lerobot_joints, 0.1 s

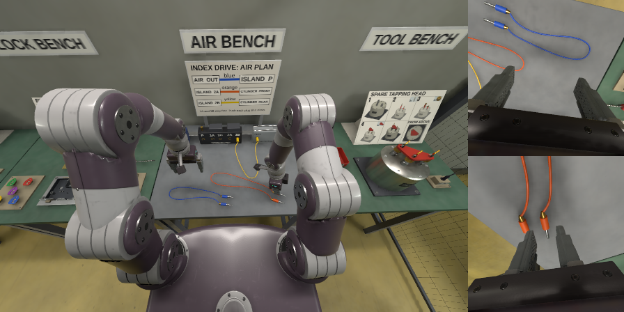R joints -4 31 24 117 -45 19 159, 344 -218 58, -9 -24 -97, 94 -35 0, 32. L joints -3 10 18 117 0 36 3, 377 172 200, 0 0 -100, 0 100 0, 94. Torso joints 717. Base. Camera 15 -2 783, 58 -2 -81, -3 -100 0
{"right_j1.pos": -4.4, "right_j2.pos": 31.3, "right_j3.pos": 23.9, "right_j4.pos": 117.1, "right_j5.pos": -44.7, "right_j6.pos": 19.1, "right_j7.pos": 158.9, "right_grip.pos": 35, "left_j1.pos": -3.1, "left_j2.pos": 9.5, "left_j3.pos": 17.6, "left_j4.pos": 116.9, "left_j5.pos": 0.0, "left_j6.pos": 35.9, "left_j7.pos": 3.1, "left_grip.pos": 100, "t1.pos": 717.2, "forward.pos": 0.0, "left.pos": 0.0, "turn_left.pos": 0.0}

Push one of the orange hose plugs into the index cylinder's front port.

{"right_j1.pos": -4.7, "right_j2.pos": 33.0, "right_j3.pos": 25.5, "right_j4.pos": 115.0, "right_j5.pos": -46.0, "right_j6.pos": 19.1, "right_j7.pos": 161.0, "right_grip.pos": 31, "left_j1.pos": -3.1, "left_j2.pos": 9.6, "left_j3.pos": 17.6, "left_j4.pos": 116.8, "left_j5.pos": 0.0, "left_j6.pos": 36.0, "left_j7.pos": 3.1, "left_grip.pos": 100, "t1.pos": 717.1, "forward.pos": 0.0, "left.pos": 0.0, "turn_left.pos": 0.0}
